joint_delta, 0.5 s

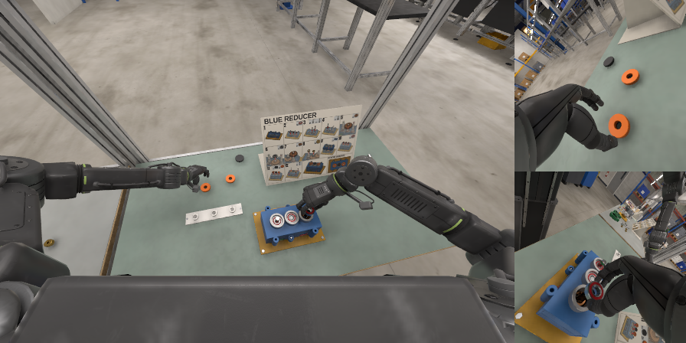R joints 23 60 -44 122 89 -70 -59, 336 -171 1016, -1 0 -100, -20 98 1, 29, tips 14 18 104, 20 60 105, 5 60 105, -8 36 47, -18 35 43. L joints 77 53 -122 100 20 -29 78, 498 235 917, 0 0 -100, -95 32 0, 56, tips 12 -5 104, 20 -73 105, 5 -74 105, -8 -34 56, -18 -33 50. Torso joints 891. Base. Head 0 56. Camera 125 0 1549, 56 0 -83, 0 -100 0

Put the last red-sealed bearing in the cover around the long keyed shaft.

R506504481492500514491485t500511498i499494499m500495499r500499500l501499501 L500499500499500500500501t500500500i500500500m500500500r500500500l500500500 B500500500 E499500
